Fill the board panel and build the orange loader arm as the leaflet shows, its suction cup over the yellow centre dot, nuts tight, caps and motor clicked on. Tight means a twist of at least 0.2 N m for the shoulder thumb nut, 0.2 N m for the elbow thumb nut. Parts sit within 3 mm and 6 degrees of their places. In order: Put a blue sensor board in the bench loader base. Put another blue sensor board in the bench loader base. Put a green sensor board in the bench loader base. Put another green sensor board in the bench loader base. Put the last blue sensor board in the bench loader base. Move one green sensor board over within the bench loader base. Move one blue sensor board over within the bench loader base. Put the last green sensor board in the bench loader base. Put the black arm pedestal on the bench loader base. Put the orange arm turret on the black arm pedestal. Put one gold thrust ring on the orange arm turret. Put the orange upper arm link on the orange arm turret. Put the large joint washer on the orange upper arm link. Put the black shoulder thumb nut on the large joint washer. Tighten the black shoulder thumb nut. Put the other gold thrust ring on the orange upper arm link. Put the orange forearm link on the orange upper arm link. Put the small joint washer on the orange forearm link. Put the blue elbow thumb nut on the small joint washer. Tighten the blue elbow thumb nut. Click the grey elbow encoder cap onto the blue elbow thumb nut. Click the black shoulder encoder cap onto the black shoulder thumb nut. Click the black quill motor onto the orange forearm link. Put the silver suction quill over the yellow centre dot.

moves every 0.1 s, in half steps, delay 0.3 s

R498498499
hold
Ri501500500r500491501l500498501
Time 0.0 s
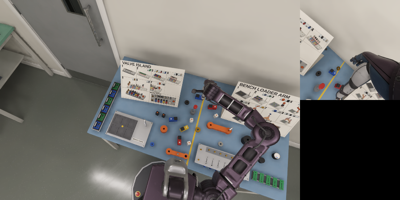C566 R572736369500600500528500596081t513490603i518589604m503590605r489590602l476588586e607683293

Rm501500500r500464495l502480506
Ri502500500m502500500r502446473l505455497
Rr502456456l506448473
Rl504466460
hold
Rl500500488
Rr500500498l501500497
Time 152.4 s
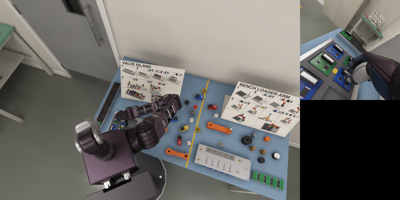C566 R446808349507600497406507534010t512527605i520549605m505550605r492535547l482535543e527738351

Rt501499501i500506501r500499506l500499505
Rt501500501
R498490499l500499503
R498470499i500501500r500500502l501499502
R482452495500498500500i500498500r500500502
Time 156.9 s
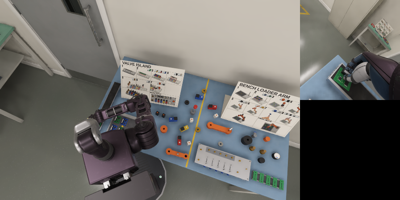C566 R401806341507600498403507522009t513528605i520550606m506550606r492533555l483532550e484745354

Ri499493497r500500498l501500498
Rr500500498
Rr500500498l500500498
R500496500
R508478500r500500498l500500498
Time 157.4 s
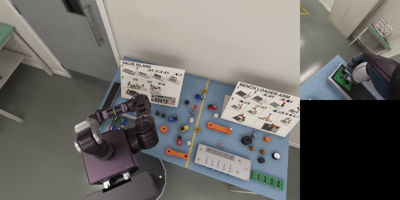C566 R401806341507600498403507522007t513530605i520550605m505551606r492533552l483533547e484745354

R521462500
R554462500500504500500
R589474502500506500500r499501499l500501499e586484514
R610486504500508500500e605482508
R616496504500508500500
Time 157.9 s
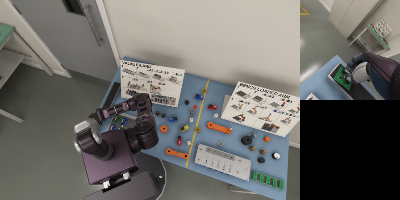C566 R406800342507600498403507523007t513530605i520550605m505551606r492533549l483533544e490743356

R616504502499506498500
R614506503499506498500r500501499l500501499
R612510504499506498500
R607512503500508500500
R595516502500506500500
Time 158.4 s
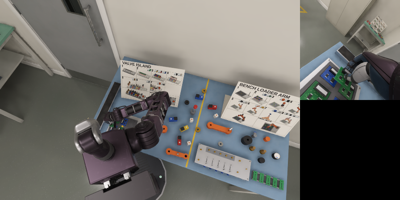C566 R435799343507600498405507529007t513530605i520550605m505551606r491534548l482534543e518738355

R578520501499504498500
R551522501499504498500e537480485
R527522500
R511514501
hold
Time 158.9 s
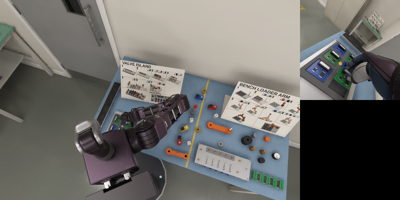C566 R458803344507600498406507534007t513530605i520550605m505551606r492535547l482535543e538732347

hold
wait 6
R496500501
hold
hold
hold
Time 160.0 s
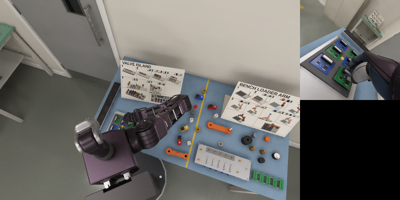C566 R459805344507600498406507534007t513530605i520550605m505551606r492535547l482535543e538731347

R495506497
R493512498500498500500
R495514497
R498514499
R500510500
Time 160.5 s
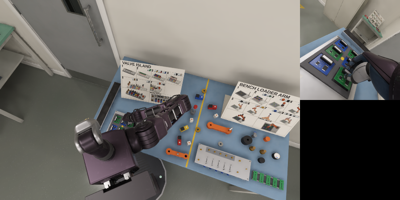C566 R458806344507600498406507534007t513530605i520550605m505551606r492535547l482535543e538732347

R502506501
R507504502
R510504505
hold
R502502501
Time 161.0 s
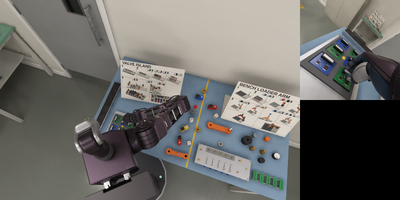C566 R459808345507600498406507533008t513530605i520550605m505550605r492535547l482535543e538733347

R498502499
R493504498
R491502499
R493502498
hold
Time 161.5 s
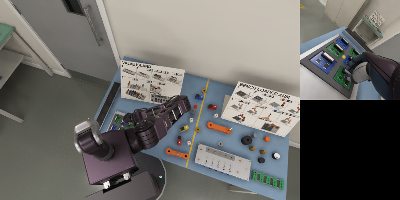C566 R459808345506600498406507533007t513529605i520549605m505550605r492535547l482535543e537733347

hold
Rt501510496i499497499m500496498r500501500
R498500499t500504499i500499500m500499499
Rt500499500i500501500m500501500r500499500
R498500499t500497500i500503500m500503500r500499500
Rt500495500i500506500m500505500
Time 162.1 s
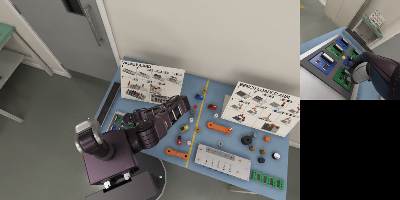C566 R458808345507600498406507533008t513529605i520549604m505549605r492535547l482535543e537733347

Rt500495499i500508500m500507500r500499503l500499501
Rt500497500i500508501m500507501l500499504
Ri500507501r500501505
Ri500506501m501504501r500500505
R498490501t500488500i500519500m501517500l501499504
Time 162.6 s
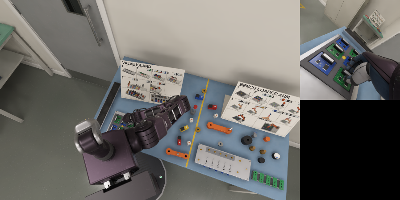C566 R458808345507600498406507533017t512524605i520553604m505553604r492534548l482534543e537733347

R498472501t500476500i500534498m501531499
R500446500t500476500i500523499m500525499r500500502
R502422501498498501500i500508499m499511499l500500501
R516416510494494502500i500497501m499500500
R532426522487490506500i500497501
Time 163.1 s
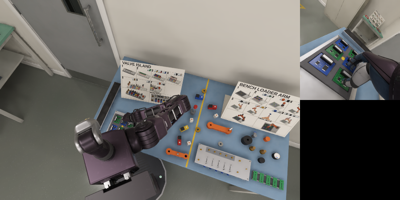C566 R458804345507600497406507533060t512507606i520582605m506578605r492534555l482533549e538731347

R547454530481486508500
R557490535478484509500i500499500
R555514538478484509500
R547518536480488508500
R533514527485490505500e500480506
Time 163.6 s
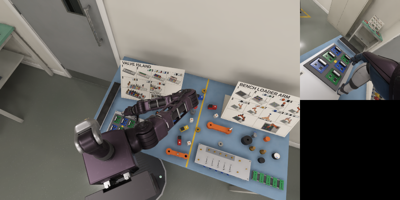C566 R464788348504599490404506527074t512496605i520583605m505583605r492534556l482533550e546717348

R522510516490492503500e497492505
R512506507494496502500e499496502
hold
R500500500
hold
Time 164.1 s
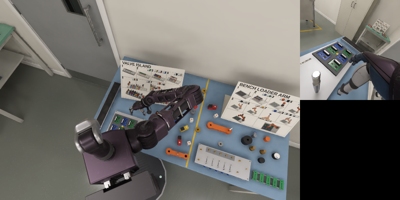C566 R476792356500597475401503515073t512496605i520582605m505583605r492534556l482533550e549709349

hold
B500499500
B498496499
B495490497
B491484494
B487477491
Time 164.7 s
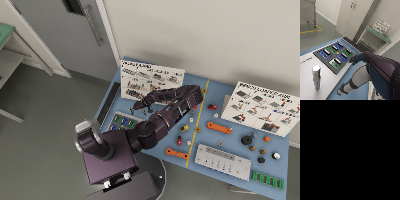C566 R476792356499597474401503515073t512496605i520582605m505583605r492534556l482533550e549709349

B483470488
B480464486
B477459484
B475455482
B472450480
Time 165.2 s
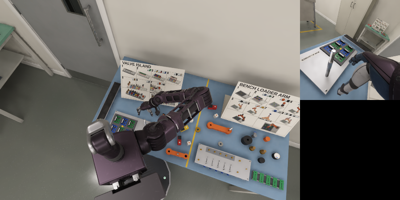C566 R492792354499597474402504518073t512496605i520582605m505583605r492534556l482533550e568709343

B470447479
B468444478
B466441477
B466440476
B466440476
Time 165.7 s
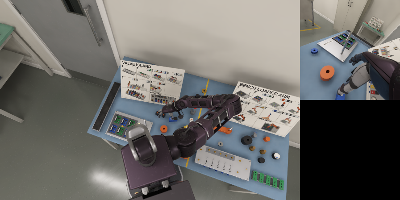C566 R525792348497597474403504524073t512496605i520582605m505583605r492534556l482533550e596709334

B466440476
B466441477
B467442477
B468445478
B470448480
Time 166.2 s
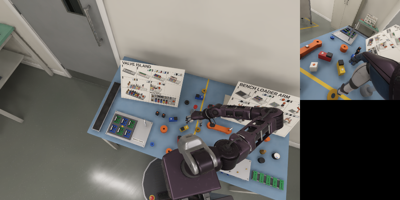C566 R573792335494597475406503534073t512496605i520582605m505583605r492534556l482533550e647709312

B473453482
B476457483
B479462485
B482467487
B486474490
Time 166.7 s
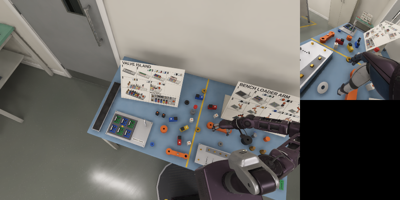C566 R610792321492597475409503541073t512496605i520582605m505583605r492534556l482533550e681709294

B489480492
B493487495
B497494498
hold
hold
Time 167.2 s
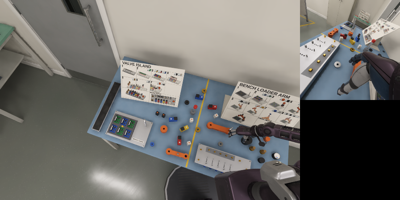C566 R629792314491597476410503544073t512496605i520582605m505583605r492534556l482533550e695709285

hold
hold
R521500500495496504500
R541502504487490506500
R559504509480486510500
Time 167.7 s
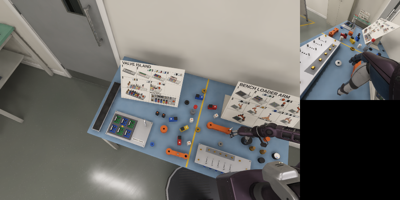C566 R630792313492597476411504545073t512496605i520582605m505583605r492534556l482533550e697709284

R572506511477482513500
R570508510477484515500
R559512509481486512500
R540518507487490506500
R521520502492494502500
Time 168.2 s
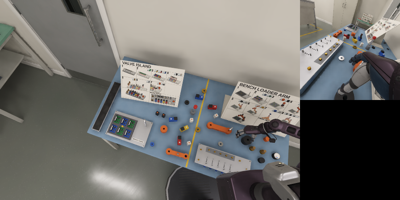C566 R642793314488592463407503536073t512496605i520582605m505583605r492534556l482533550e697710282

R508512500496496501500
hold
hold
R498500499
hold
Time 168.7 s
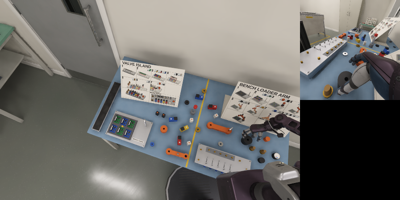C566 R651796315485587452404499528073t512496605i520582605m505583605r492534556l482533550e694715286

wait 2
R498518499
R498538499
R496550499
R498548499e480528517
R498540499
R498526501
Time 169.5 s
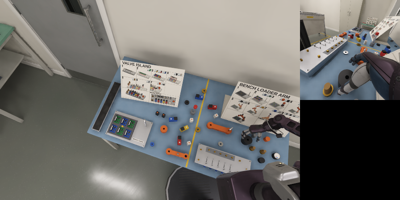C566 R651802315486587452404500528073t512496605i520582605m505583605r492534556l482533550e692719287

R498514499
hold
hold
hold
hold
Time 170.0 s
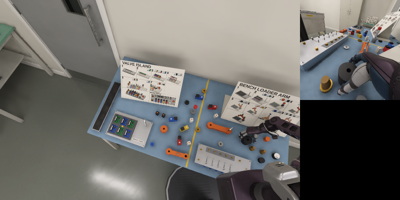C566 R651809315486587452404500528073t512496605i520582605m505583605r492534556l482533550e689723289

Rt500503499i500494500m500494500
hold
Rt500503499i500494500
Rt500505500i500494500m500495500
Rt500506500i500494500m500495500
Rt500507500i500494500m500495500
Rt500506500i500494500m500495500
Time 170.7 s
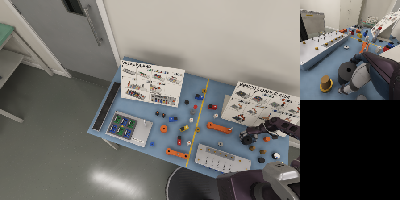C566 R651809315486587452404500528065t512500604i520576605m505577605r492534556l482533550e689723289

Rt500505500i500500501m500495500
Rt500501500i500501500m500495500
Rt500503500i500498500m500499500
Rt501510500i500494500m500497500r500500498l500500499
Rt501516499i499492499m500494499l500500498
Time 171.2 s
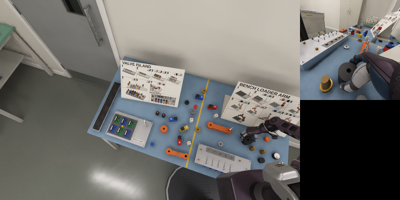C566 R651809315486587452404500528052t512506604i520571606m505570605r492534556l482533550e689723289

Rt501517499i499492499m500493499r500500497l501500498
Rt501517498i499492499m500492498l501500498
Rr500500498l501501498
Rr500500498l500500498
Rm500492499r500500498l500500498
hold
R498486499t500516498r500500498l500500498
R498462499
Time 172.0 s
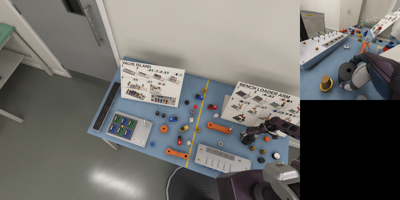C566 R651809315486587452404500528049t513508604i520569605m505570605r492534552l483533546e689723289

R498432501
R496406499r500501498l500501499
R494392500500502500500
R489388499e531436470
R484386501498504501500
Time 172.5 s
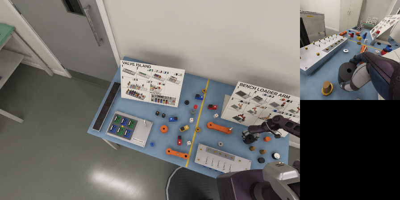C566 R651797315486587452404500528049t512508604i520569605m505570605r492534549l482533544e694715286

R473390502498506501500r499501499l500501499
R452414502498512501500
R423456502500518500500
R400494507500522500500
R392518508499524502500
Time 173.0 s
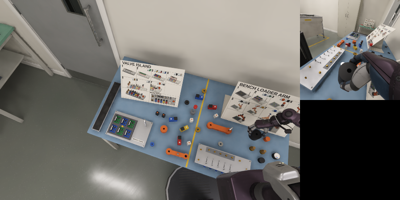C566 R645770316484587453406500533049t512508604i520569605m505570605r491535547l482535543e700703278

R390528508499526502500
R389532507500526500500e470520553
R389532507502528499500e459518565
R389532507502528499500e451510573
R391530506500526500500e443516574
